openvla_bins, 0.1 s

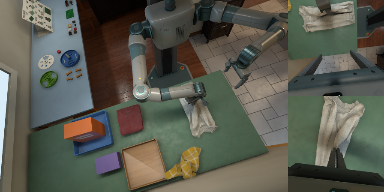R 365 55 1180, 16 37 92, -91 42 -1, 4. L 563 -112 1020, 16 37 91, -30 -86 40, 120. Base. Camera 1244, -16 -37 -91

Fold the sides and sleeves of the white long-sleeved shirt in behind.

123 130 129 128 128 128 0 128 128 128 128 128 128 240 128 128 128
